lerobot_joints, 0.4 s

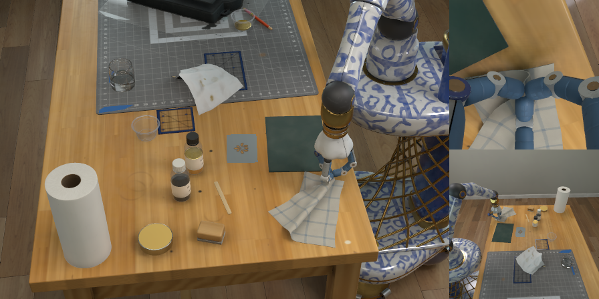R joints -54 33 4 96 -2 51 -59, 325 412 23, -1 1 -100, -47 88 1, 2, tips 0 -9 134, 8 5 133, -8 5 133. Torso joints 526. Camera 700 1675 1353, -6 -72 -69, -99 11 -3
{"j1.pos": -53.8, "j2.pos": 33.1, "j3.pos": 4.3, "j4.pos": 95.7, "j5.pos": -2.4, "j6.pos": 51.1, "j7.pos": -58.9, "grip.pos": 1, "thumb_x.pos": 0.0, "thumb_y.pos": -8.6, "thumb_z.pos": 133.8, "index_x.pos": 7.7, "index_y.pos": 5.1, "index_z.pos": 132.9, "middle_x.pos": -7.9, "middle_y.pos": 4.8, "middle_z.pos": 133.3, "t1.pos": 525.9}

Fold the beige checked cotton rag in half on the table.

{"j1.pos": -53.8, "j2.pos": 33.1, "j3.pos": 4.3, "j4.pos": 95.7, "j5.pos": -2.4, "j6.pos": 51.1, "j7.pos": -58.9, "grip.pos": 15, "thumb_x.pos": 0.0, "thumb_y.pos": -20.3, "thumb_z.pos": 132.5, "index_x.pos": 17.0, "index_y.pos": 10.0, "index_z.pos": 132.6, "middle_x.pos": -17.2, "middle_y.pos": 9.8, "middle_z.pos": 132.1, "t1.pos": 525.9}
